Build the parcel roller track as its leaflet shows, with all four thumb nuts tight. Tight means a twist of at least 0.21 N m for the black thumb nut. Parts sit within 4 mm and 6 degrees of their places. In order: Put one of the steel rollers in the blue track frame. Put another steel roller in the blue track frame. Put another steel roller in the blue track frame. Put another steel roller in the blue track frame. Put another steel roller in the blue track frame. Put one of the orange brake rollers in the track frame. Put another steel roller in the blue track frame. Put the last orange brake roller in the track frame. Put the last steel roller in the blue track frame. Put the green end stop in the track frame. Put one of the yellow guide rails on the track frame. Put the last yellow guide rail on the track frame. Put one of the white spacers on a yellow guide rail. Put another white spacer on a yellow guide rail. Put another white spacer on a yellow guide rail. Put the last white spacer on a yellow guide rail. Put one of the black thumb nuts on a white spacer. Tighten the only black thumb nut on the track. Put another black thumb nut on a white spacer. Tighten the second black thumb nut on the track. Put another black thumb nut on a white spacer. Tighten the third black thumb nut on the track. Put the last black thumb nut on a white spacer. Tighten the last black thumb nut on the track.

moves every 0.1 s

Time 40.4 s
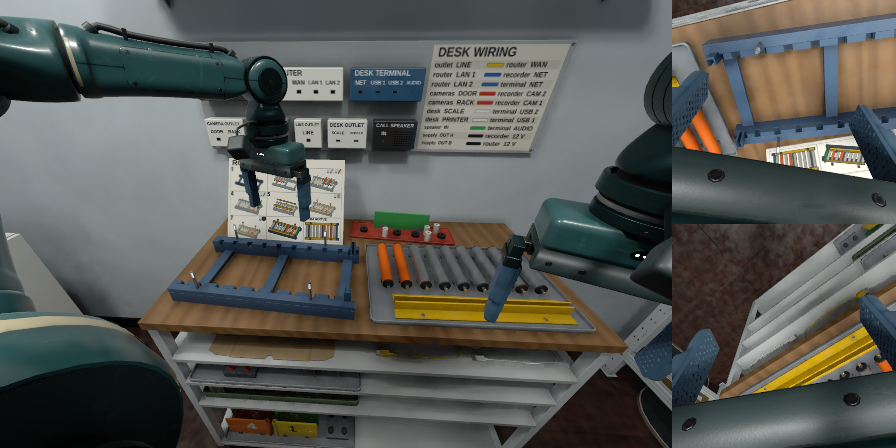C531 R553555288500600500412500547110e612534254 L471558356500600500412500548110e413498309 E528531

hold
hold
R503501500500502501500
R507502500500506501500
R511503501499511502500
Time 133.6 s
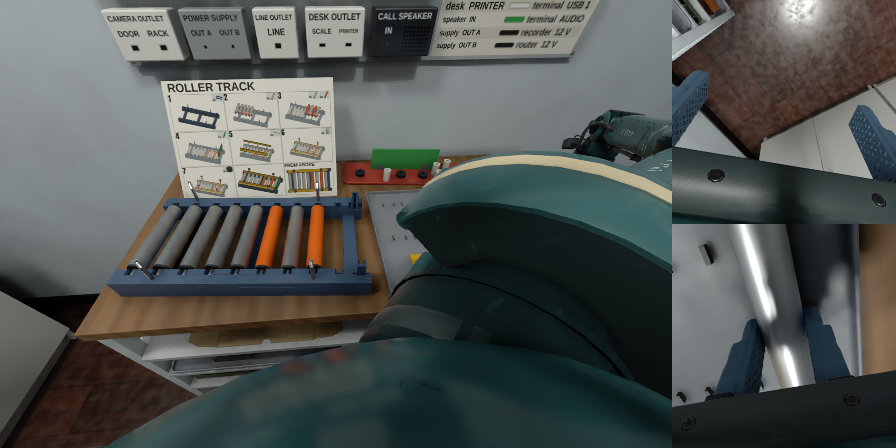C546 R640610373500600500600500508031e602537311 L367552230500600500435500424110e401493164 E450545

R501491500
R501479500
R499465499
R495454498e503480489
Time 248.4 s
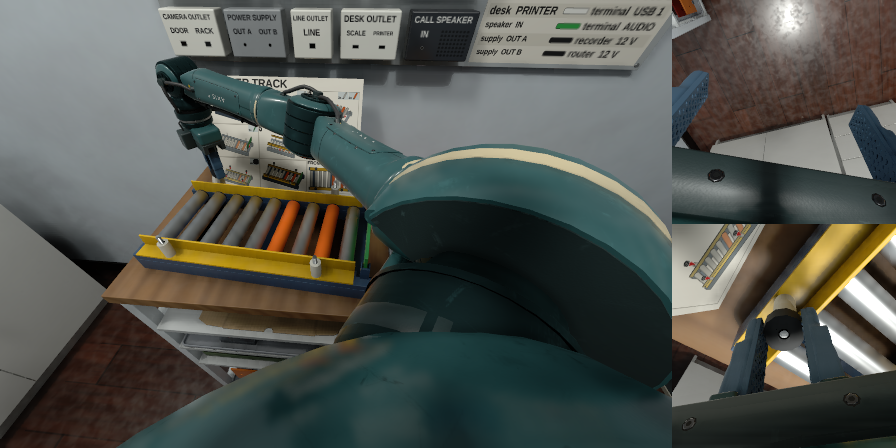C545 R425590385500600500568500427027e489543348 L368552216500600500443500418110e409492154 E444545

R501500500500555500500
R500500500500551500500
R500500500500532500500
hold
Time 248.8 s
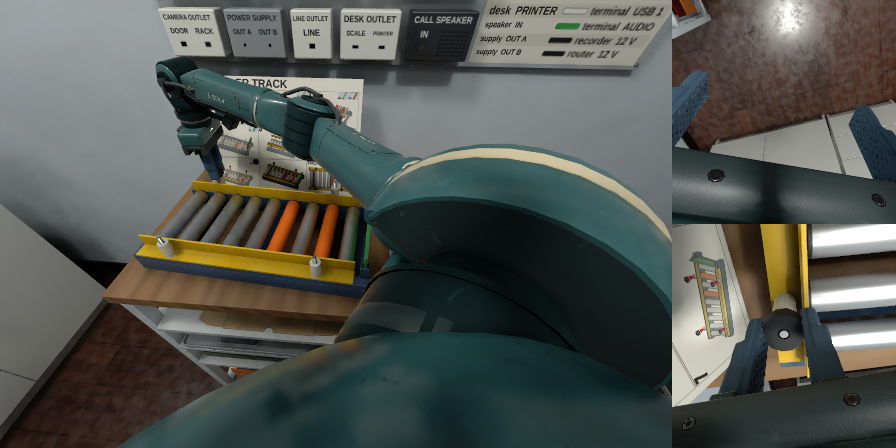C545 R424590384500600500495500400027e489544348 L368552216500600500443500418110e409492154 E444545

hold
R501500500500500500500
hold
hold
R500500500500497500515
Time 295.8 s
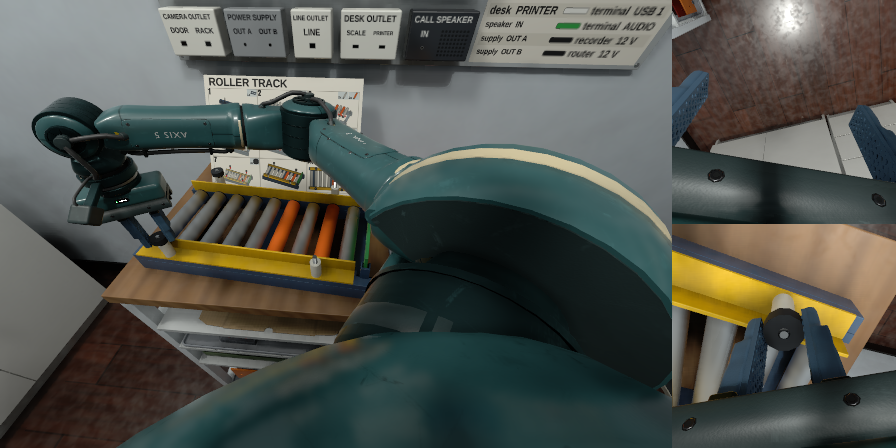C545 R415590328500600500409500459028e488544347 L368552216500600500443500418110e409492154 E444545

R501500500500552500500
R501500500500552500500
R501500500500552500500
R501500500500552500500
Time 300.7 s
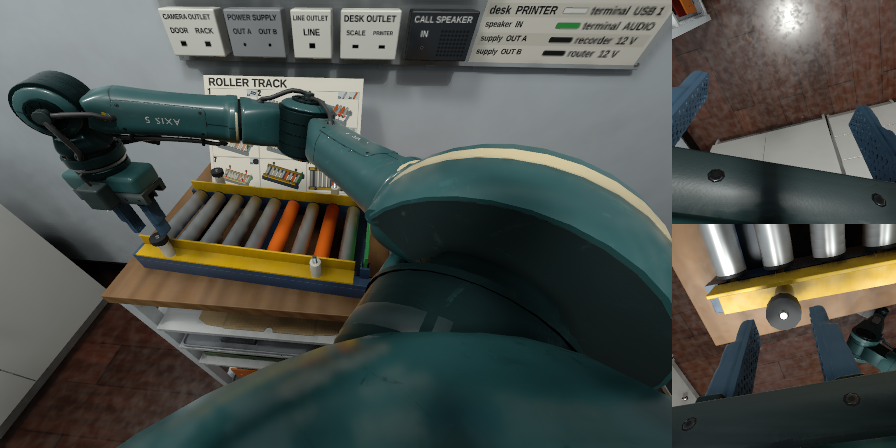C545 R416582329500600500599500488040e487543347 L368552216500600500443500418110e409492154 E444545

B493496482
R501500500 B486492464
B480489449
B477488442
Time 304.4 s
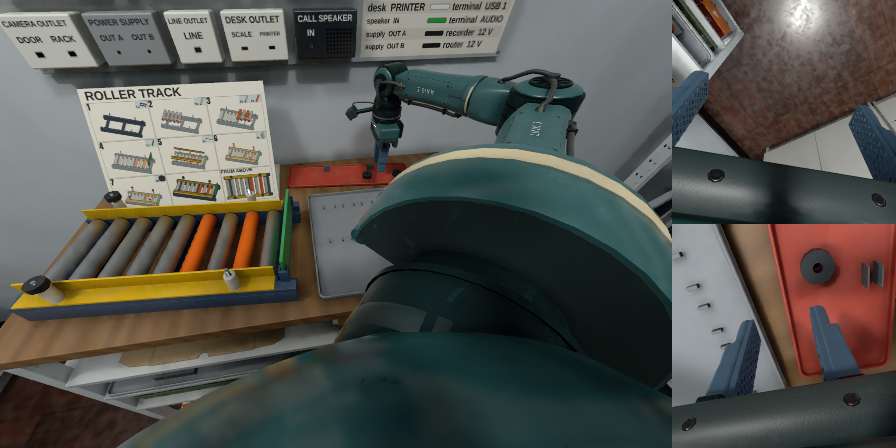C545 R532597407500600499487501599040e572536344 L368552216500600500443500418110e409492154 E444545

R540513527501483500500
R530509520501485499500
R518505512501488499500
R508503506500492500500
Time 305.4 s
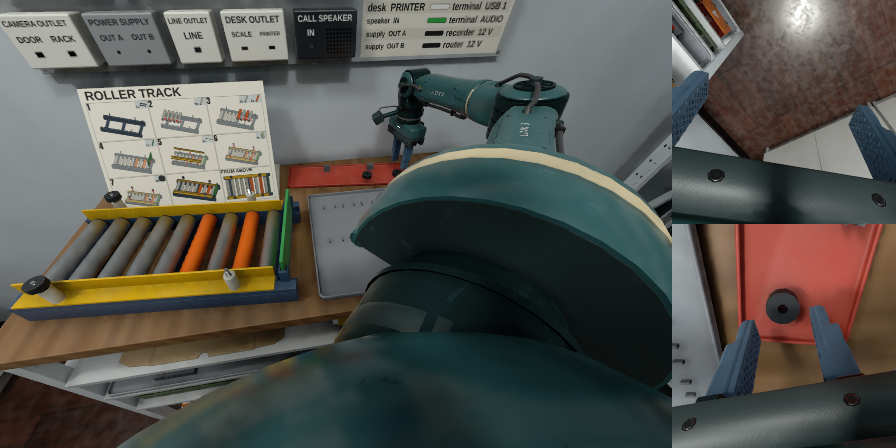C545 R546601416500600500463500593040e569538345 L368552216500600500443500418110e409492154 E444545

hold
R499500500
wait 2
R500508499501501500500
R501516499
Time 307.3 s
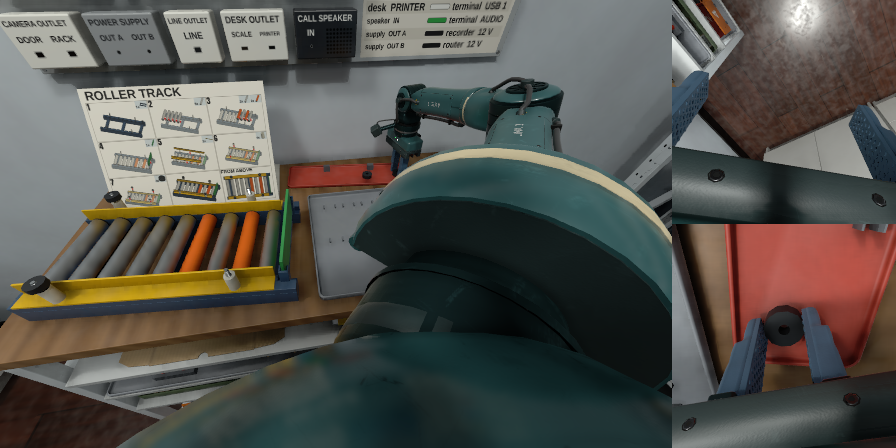C545 R546609416500600500464500593029e569539346 L368552216500600500443500418110e409492154 E444545

R500491499500493500500
R496481497500486500500
R481476490500481500500
R465476483499477500500
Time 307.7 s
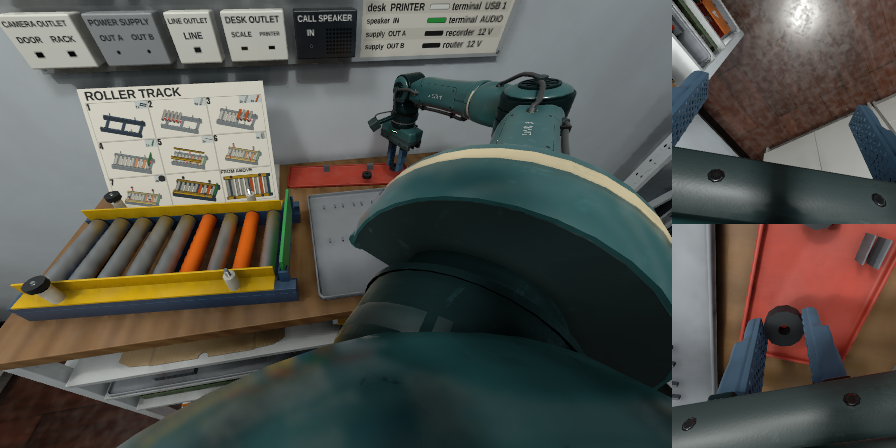C545 R540601413500600501444499583029e570537344 L368552216500600500443500418110e409492154 E444545

R452477477499474499500
R446477474500472500500
R445478472500470500500
R445478472499468500500
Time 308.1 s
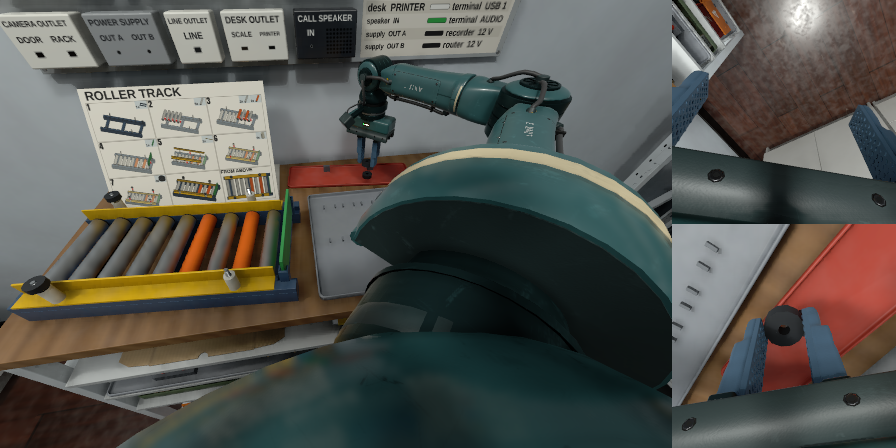C545 R517591401500600501414500551029e569537345 L368552216500600500443500418110e409492154 E444545

R445479473499467500500
R445479473499466500500
R445480473500466500500
R445480472500466500500
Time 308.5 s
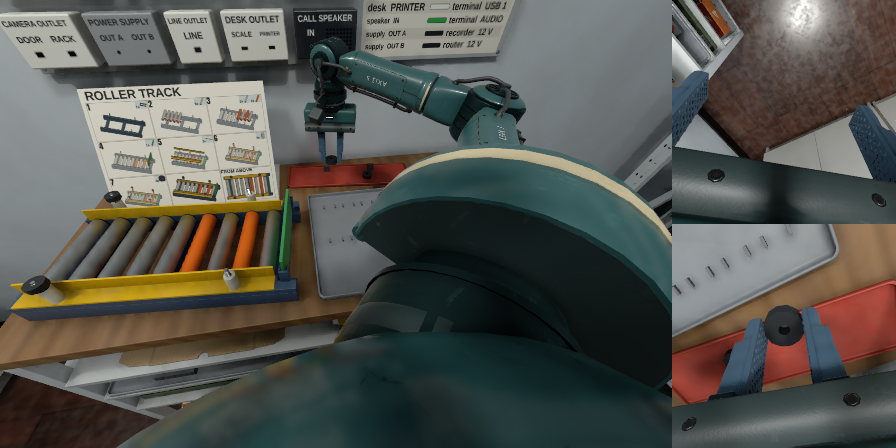C545 R493582389500600501400500501029e558541351 L368552216500600500443500418110e409492154 E444545

R444483472499467500500e462505514
R443486472499468500500
R442489471500469500500
R442493471500471501500
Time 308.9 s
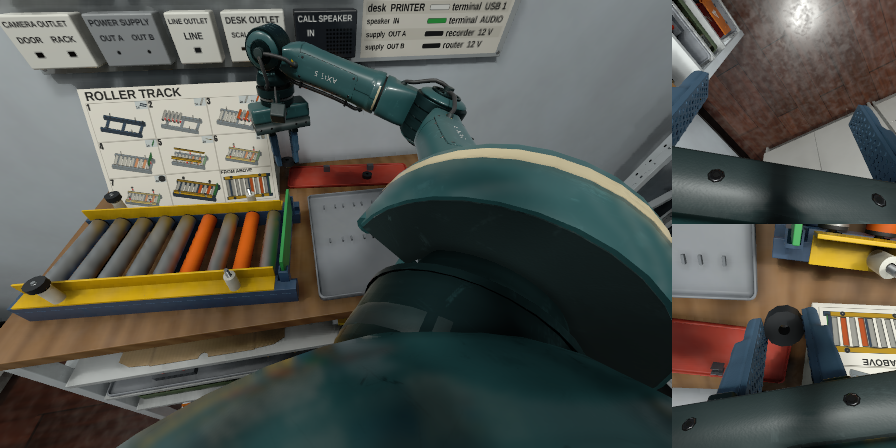C545 R471577378501600500409501459029e539544357 L368552216500600500443500418110e409492154 E444545

R447495474500474501500e456499504
R453496477500476500500e459491502
R466497483500480500500
R478498489500484500500
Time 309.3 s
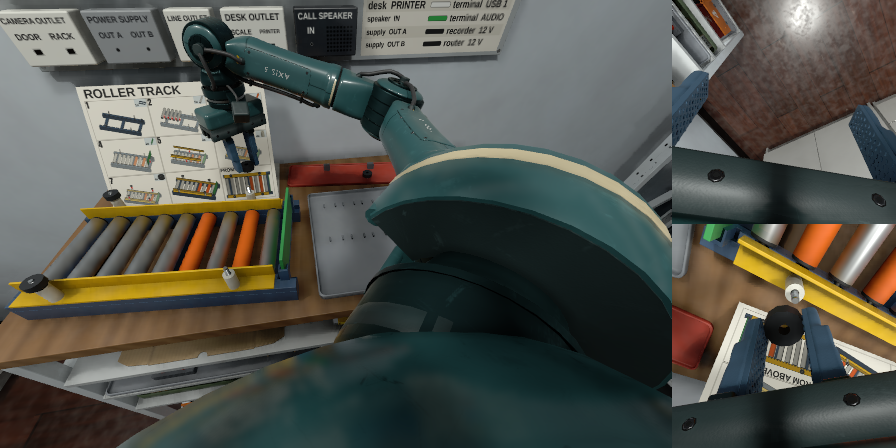C545 R450574367501600500432501427029e522541358 L368551216500600500443500418110e409492154 E444545

R490499495500491501500e492495500
hold
hold
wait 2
R500500500
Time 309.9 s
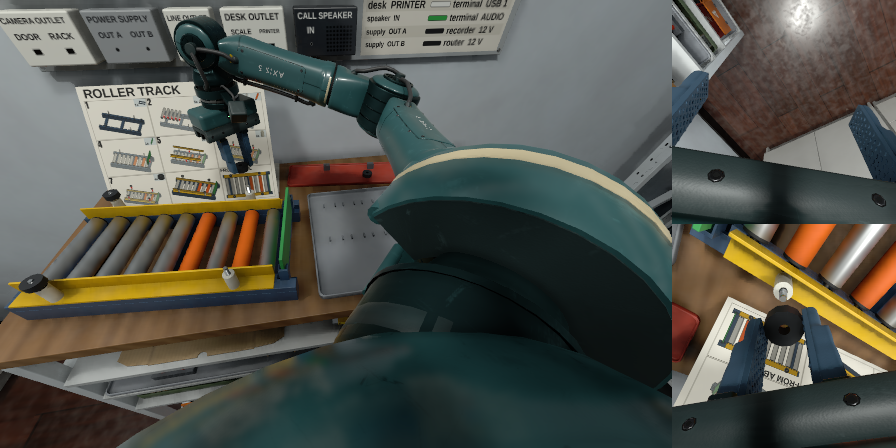C545 R448573366500600500436500423029e520539357 L368551216500600500443500418110e409492154 E444545

R500503500
R501509500
R502514500
R501516500499500500500
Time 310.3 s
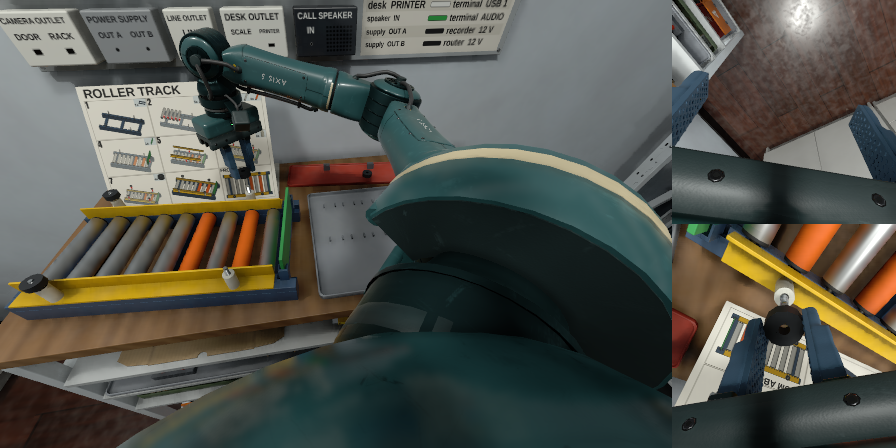C545 R448578366500600500436500423029e521541358 L368551216500600500443500418110e409492154 E444545

R501515500
R501512499
R500510499
R500508500
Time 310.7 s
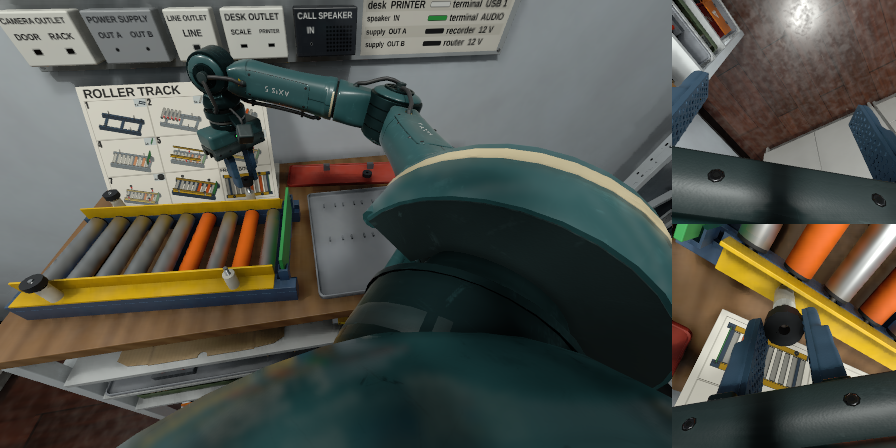C545 R449583366500600500436500423029e522543358 L368551216500600500443500418110e409492154 E444545

R500506500
hold
hold
hold
R500503500
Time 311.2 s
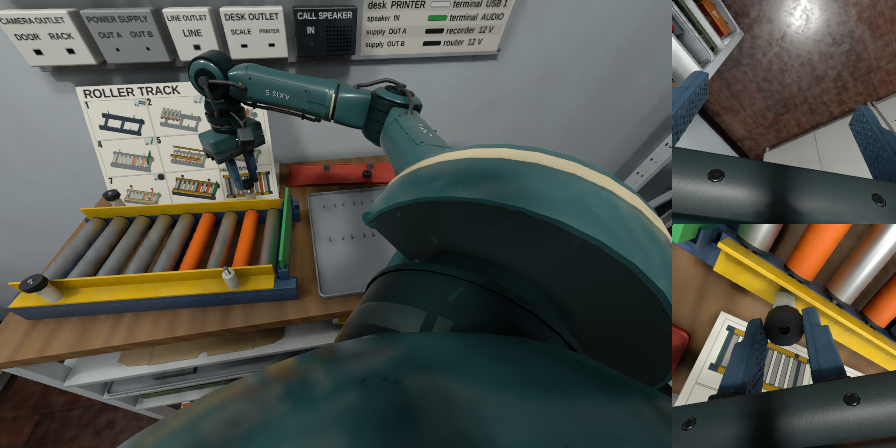C545 R449584366500600500436499423029e522543358 L368551216500600500443500418110e409492154 E444545

R500507500500503500500
R500506500500522499500
R499502500500542499500
R500500500500551500500
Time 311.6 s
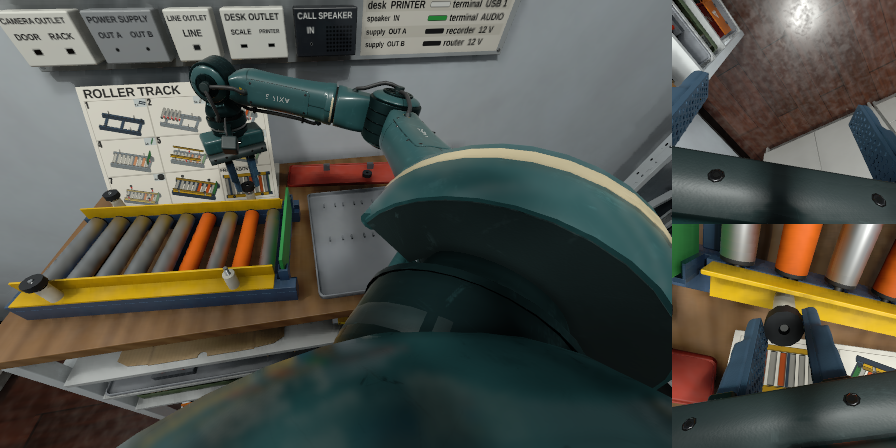C545 R448586366500600499415500448029e522544357 L368551216500600500443500418110e409492154 E444545

R500500500501554500500
R500500500501554499500
R500501500500553500500
R500500500500553500500
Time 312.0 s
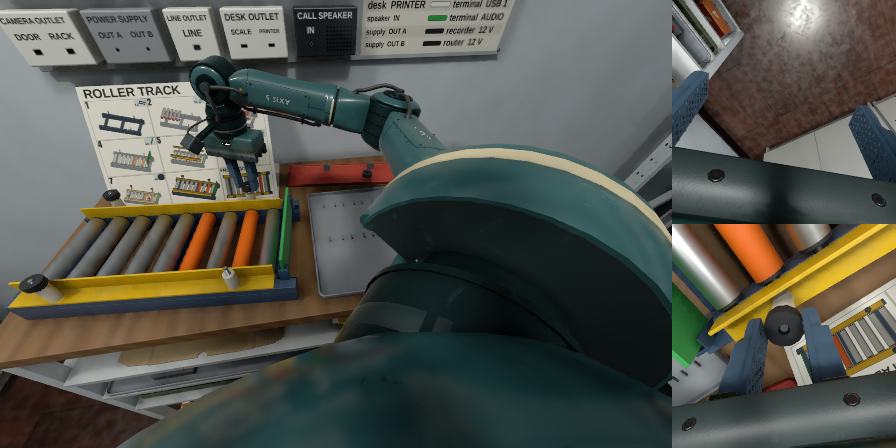C545 R448586366500600500403500526029e522545357 L368551216500600500443500418110e409492154 E444545

R500500500500553499500
R500500500500553499500
R500500500500554499500
R500500500500553499500e501498500
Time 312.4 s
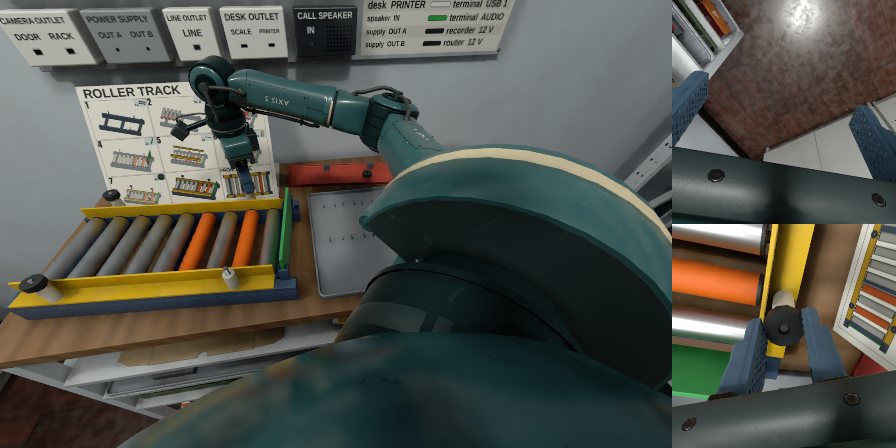C545 R448586367500600500461500592029e521546357 L368551216500600500443500418110e409492154 E444545

R501501500500553500500
R501501500500554500500
R501500500500553499500
R501500500500553499500
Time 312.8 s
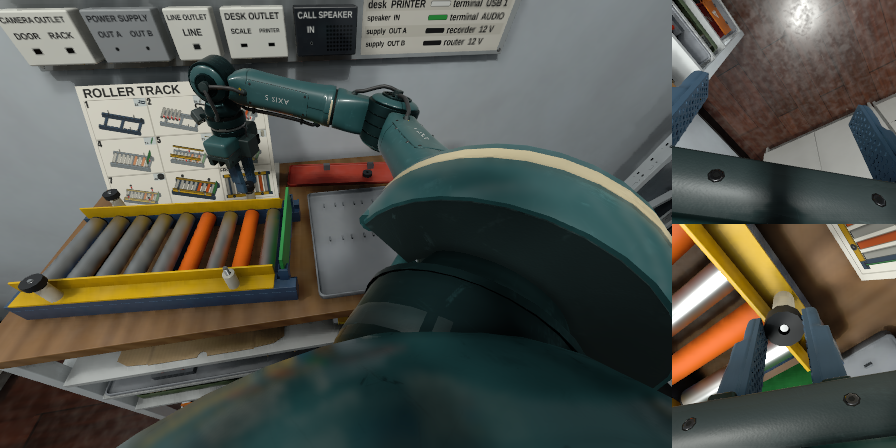C545 R448586367500600500540500592029e521545357 L368551216500600500443500418110e409492154 E444545

R501501500500553500500
R501501500500553500500
R501501500500554499500
R501501500500553499500
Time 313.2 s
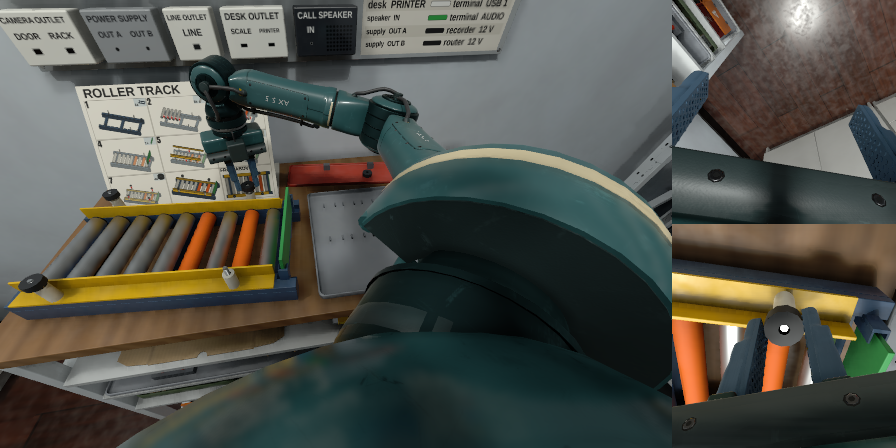C545 R448586367500600500590500544029e521546357 L368551216500600500443500418110e409492154 E444545

R501501500500553499500
R501501500500553499500
R501501500500553499500
R501501500500554499500
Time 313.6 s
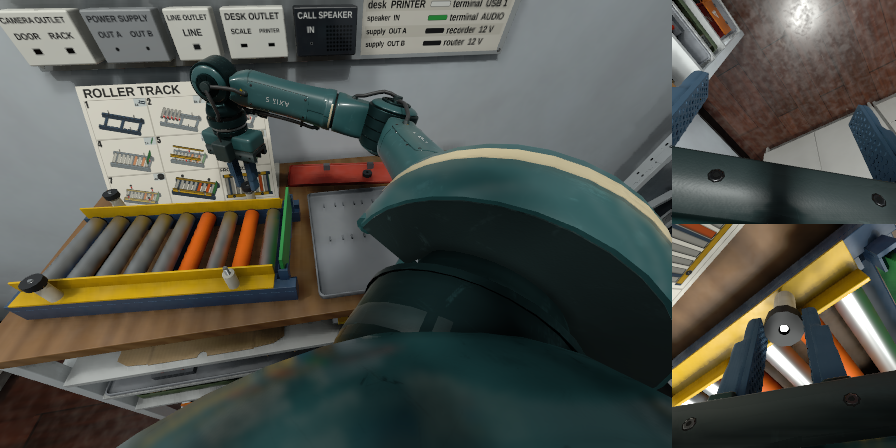C545 R449586367500600500590500457029e521548357 L368551216500600500443500418110e409492154 E444545

R501501499500554499500e501499500
R501500499500554499500
R501500499500549499500
R501500499500530499500
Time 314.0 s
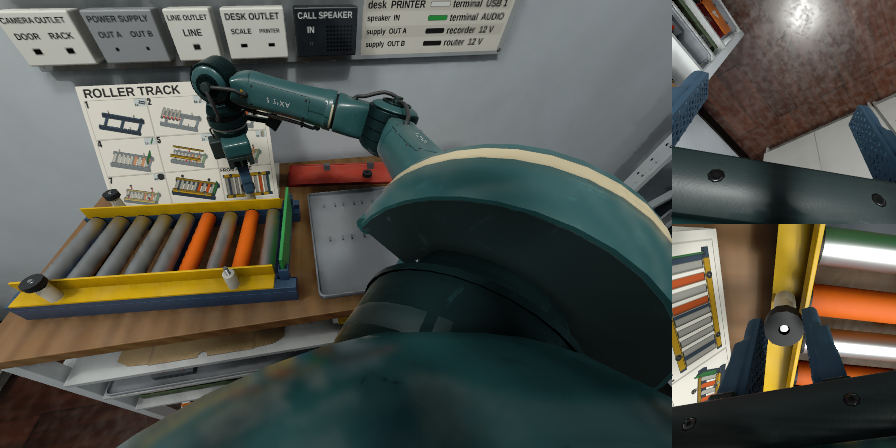C545 R449586366500600500537500407029e521548357 L368551216500600500443500418110e409492154 E444545

R501500499500511499500
hold
hold
R501501500500497500514
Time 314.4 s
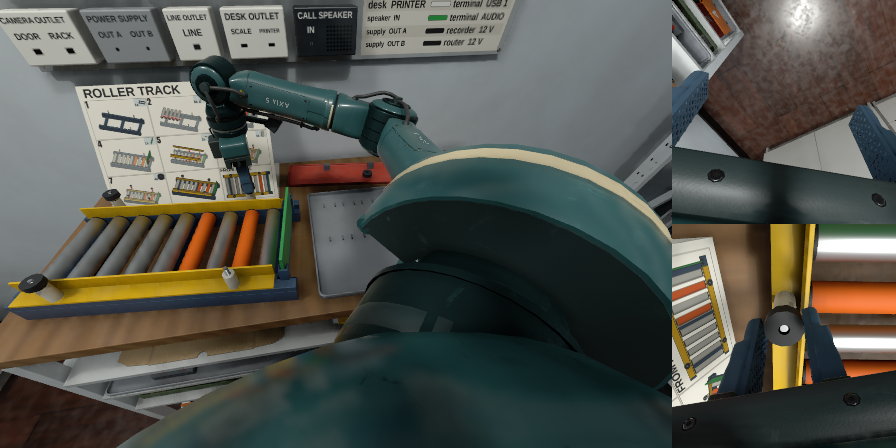C545 R449586366500600500533500406028e521548357 L368551216500600500443500418110e409492154 E444545

R500501500500490500508
R500502500499473500500
R499501500499456500500
R500501500500449500500
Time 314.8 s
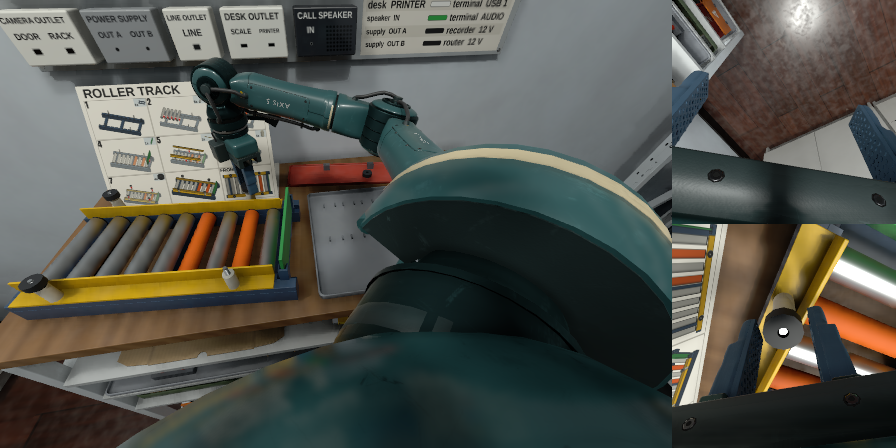C545 R449587367501600499573499431036e521548357 L368551216500600500443500418110e409492154 E444545

R499501500500448501500
R499501500500447501500
R500501500500448500500
R500501500500447500500
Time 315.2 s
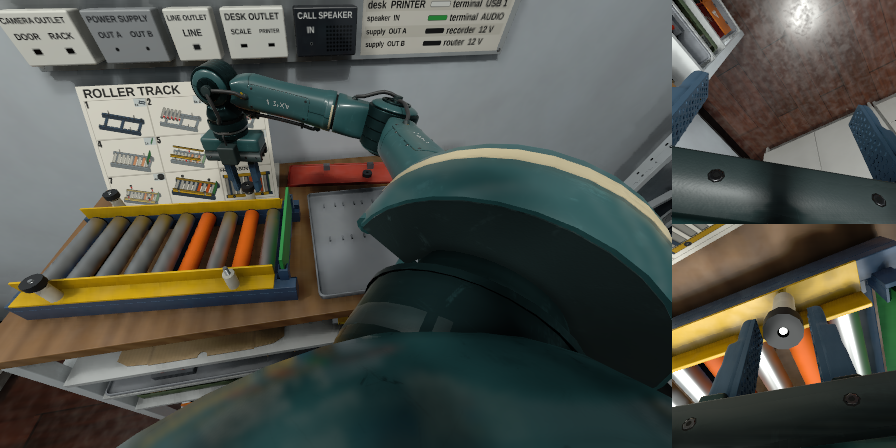C545 R449587367500600500600500494036e521548357 L368551216500600500443500418110e409492154 E444545

R500501500500448500500
R500501500500448500500
R500500500500448500500
R500500500500447501500
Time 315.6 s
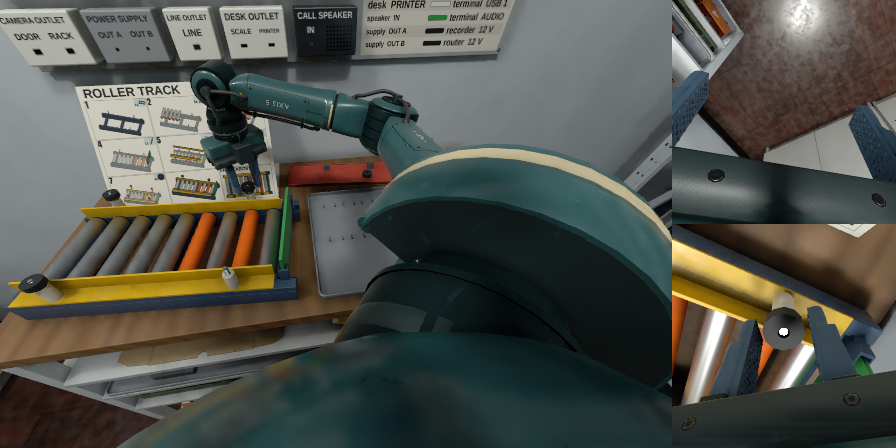C545 R448587367501600500567500574036e521547357 L368551216500600500443500418110e409492154 E444545

R500500500500448501500
R500500500500448500500
R500500500500447500500
R500500500500448500500e500494501
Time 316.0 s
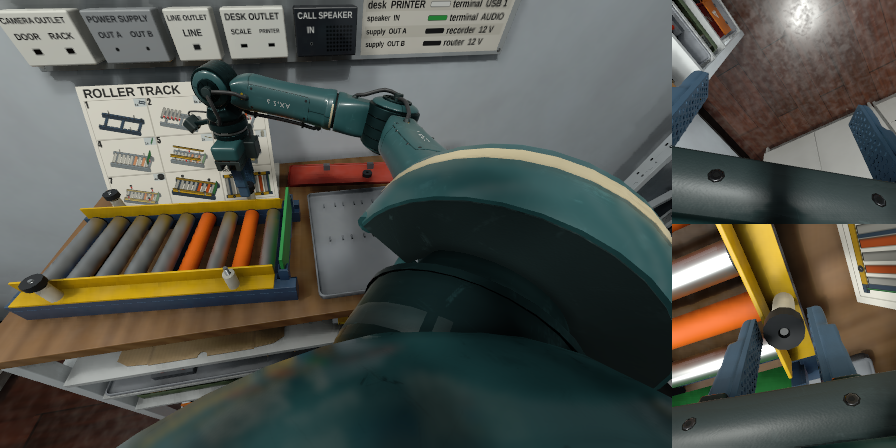C545 R448587367500600500493500600036e522547357 L368551216500600500443500418110e409492154 E444545

R500500500500448500500
R500500501500448500500
R500500500499448500500
R500500500500447500500
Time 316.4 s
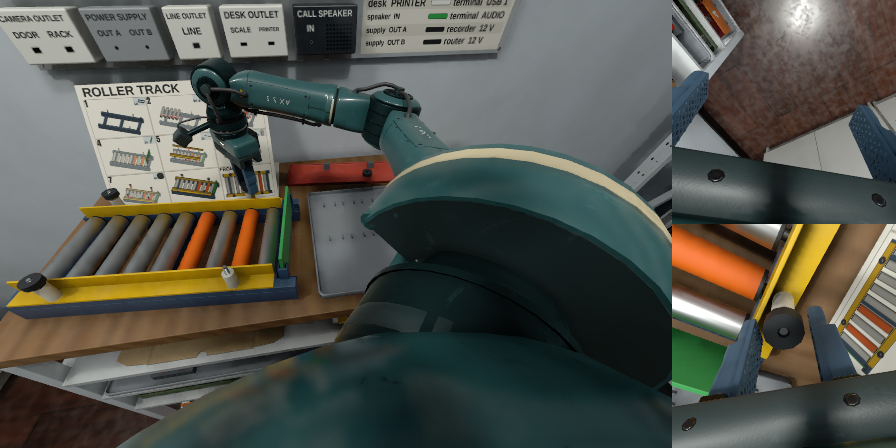C545 R448587367500600500424500566036e522545357 L368550216500600500443500418110e409492154 E444545

R500500500500447500500
R500500500500447500500
R500500500500448500500
R500500500500448500500
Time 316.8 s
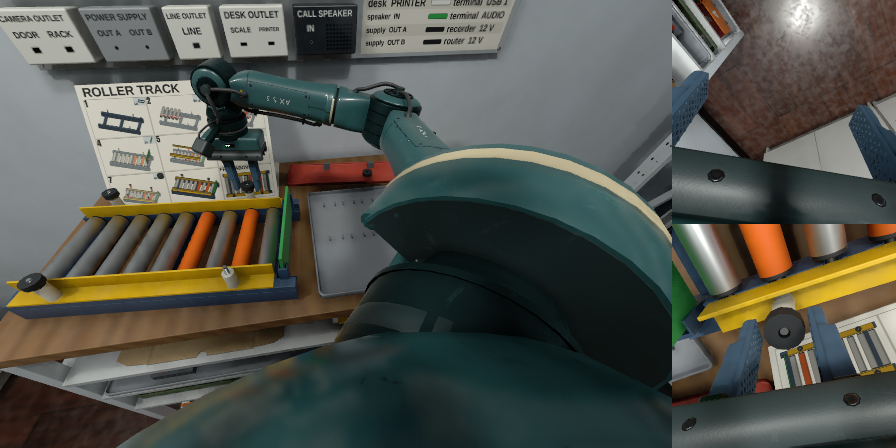C545 R448587366500600500400500491036e522544357 L368550216500600500443500418110e409492154 E444545

R500500500500448500500
R500500500500448500500
R500500500500451500479
R500500500500472500500
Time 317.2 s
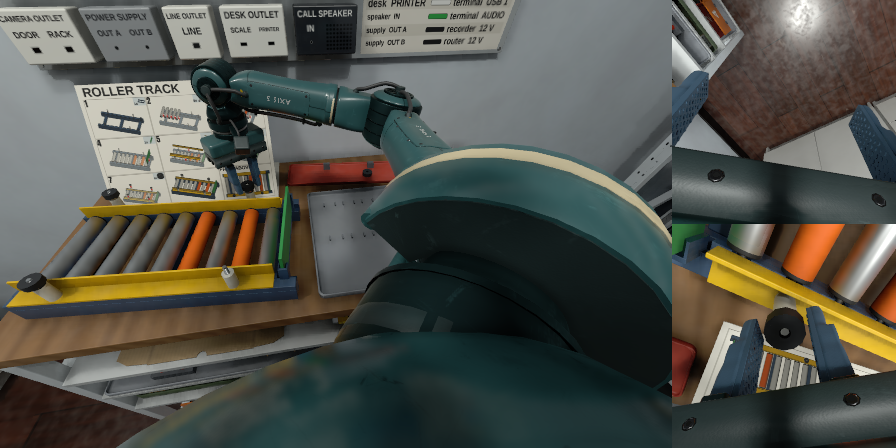C545 R449587366500600500428500431035e522544357 L368550216500600500443500418110e409492154 E444545

R500500500500498500500
R500500500500525500500
R500500500500544500500
R500500500500551500500e500498500
